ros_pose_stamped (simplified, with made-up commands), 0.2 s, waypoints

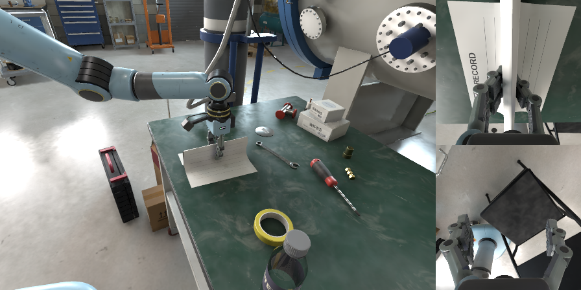R 629 -241 829, 0 0 -100, 0 -100 0, 104. L 464 570 785, 0 0 -100, 67 -75 0, 4. Camera 652 45 1222, -27 77 -58, 94 35 3
right_pose: {position: {x: 0.6287, y: -0.2411, z: 0.8288}, orientation: {x: 1.000, y: 0.000, z: 0.000, w: 0.000}}
right_gripper: {position: 0.1040}
left_pose: {position: {x: 0.4645, y: 0.5700, z: 0.7852}, orientation: {x: 0.934, y: 0.357, z: 0.002, w: 0.002}}
left_gripper: {position: 0.0039}

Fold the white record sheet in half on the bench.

right_pose: {position: {x: 0.6285, y: -0.2412, z: 0.8287}, orientation: {x: 1.000, y: 0.000, z: 0.000, w: 0.000}}
left_pose: {position: {x: 0.4675, y: 0.5664, z: 0.8046}, orientation: {x: 0.934, y: 0.357, z: 0.014, w: 0.027}}
left_gripper: {position: 0.0041}
